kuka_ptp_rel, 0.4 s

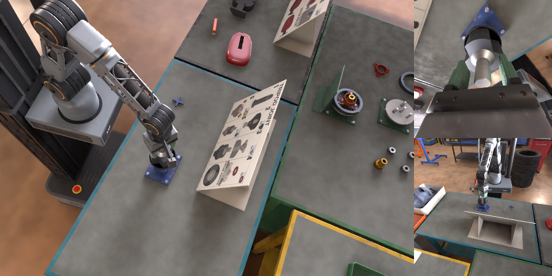R joints 17 12 122 0 47 25, 411 -107 174, 0 0 -100, -67 -75 0, 60. Torso joints 524. Base. Camera 582 -511 1150, -3 44 -90, 97 24 9

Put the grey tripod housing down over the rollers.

PTP_REL {A1 -0.01, A2 -0.33, A3 -0.10, A4 0.00, A5 0.44, A6 0.01}
GRIP(93.8)
